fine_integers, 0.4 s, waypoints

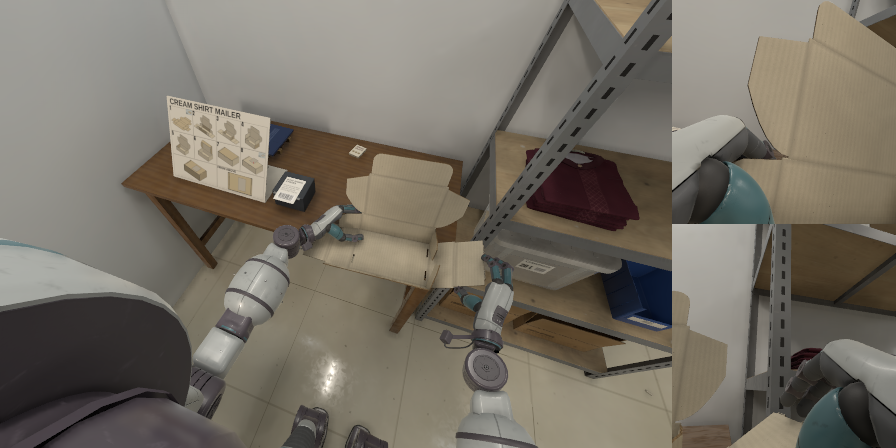R 534 -230 82, 83 25 -50, 56 -44 71, 85, tips 22 5 153, 30 111 155, 6 111 154. L 620 119 25, 25 -84 -47, -90 -2 -44, 43, tips 29 -31 152, 30 -96 155, 5 -93 154. Base. Camera 101 24 756, 56 20 -80, 33 -94 0
53385,-23010,8229,20097,14380,13496,8520,2163,496,15347,2987,11058,15464,563,11055,15447,61978,11908,2504,14979,-18885,13426,4320,2851,-3054,15209,3009,-9552,15491,538,-9275,15435,0,0,0

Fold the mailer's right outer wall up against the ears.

54299,-19062,10559,20216,14255,13518,9177,2263,196,15347,2987,11358,15464,563,11355,15447,61865,11768,1970,14967,-18961,13411,4953,2132,-2299,15305,3018,-9296,15482,541,-9284,15431,-1,0,-1
